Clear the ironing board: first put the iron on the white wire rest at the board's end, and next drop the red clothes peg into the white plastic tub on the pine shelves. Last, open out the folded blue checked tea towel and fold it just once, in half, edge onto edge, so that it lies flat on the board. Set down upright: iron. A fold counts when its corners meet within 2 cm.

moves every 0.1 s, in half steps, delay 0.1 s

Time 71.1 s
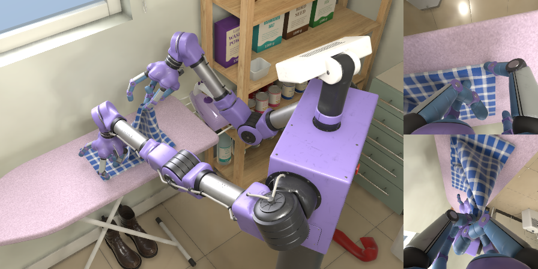C544 R444753551442579478520488403000t500504670i474500613m499519681r441500679 L408810526493600502467500405046t500555679i475500614m500489679r361500661

Lt500490504
Lt500488503
Lt500487502
Lt500485501m500499500
Lt500484500
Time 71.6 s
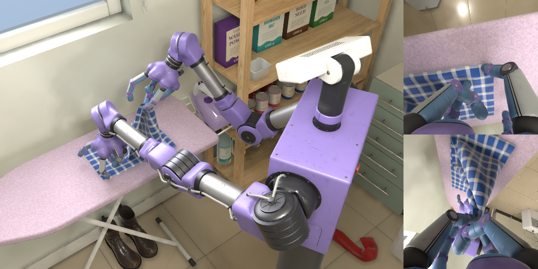C544 R444753551442579478520488403000t500504670i474500613m499519681r441500679 L407809525492600501468498405038t500546682i475500614m500489679r361500661

Lt500483498
Lt500479495
Lt500478493
Lt500480493
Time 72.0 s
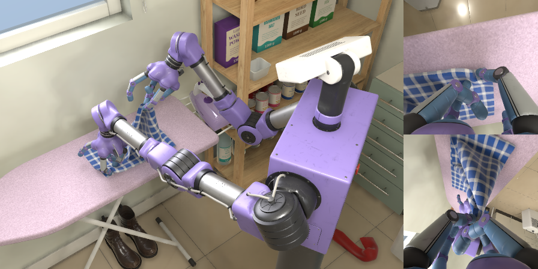C544 R444753551442579478520488403000t500504670i474500613m499519681r441500679 L407810525492600501467498405019t500526681i475500614m500488679r361500661

Lt500481492
L502502501t500481491
Lt500482491
Lt500481489
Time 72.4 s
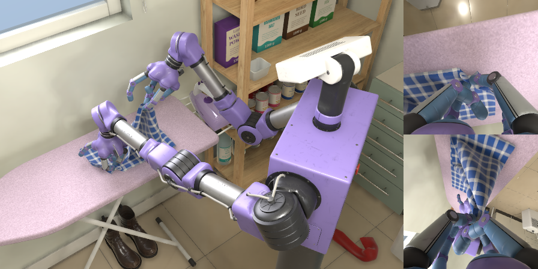C544 R444753551442579478520488403000t500504670i474500613m499519681r441500679 L407810526493600502467500405001t500507674i475500614m499487679r361500661

hold
hold
hold
hold
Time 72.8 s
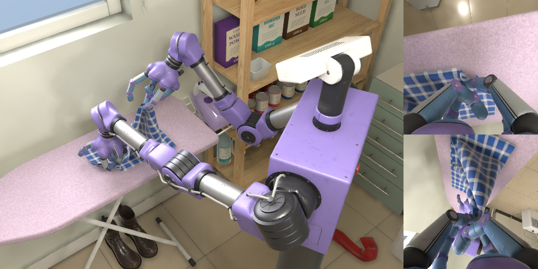C544 R444753551442579478520488403000t500504670i474500613m499519681r441500679 L407809525493600502467500405000t500498670i475500614m499483681r361500661

hold
hold
Lt500495497m501508498
Lm501516491
hold
Lm501516491
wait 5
L498498492
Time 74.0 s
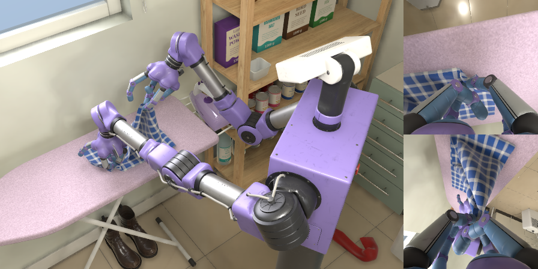C544 R444753551442579478520488403000t500504670i474500613m499519681r441500679 L407809525493600502467500405000t500498671i475500614m499483681r361500661

L494486483
L489478475t500495496
L487474474
L489478475
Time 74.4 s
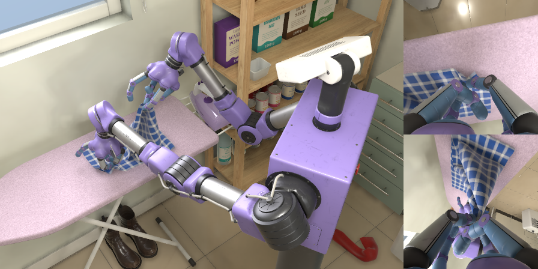C544 R444753551442579478520488403000t500504670i474500613m499519681r441500679 L406806522493600502467500406000t500498671i475500614m499483681r361500661

L490480481
L495488488
hold
hold
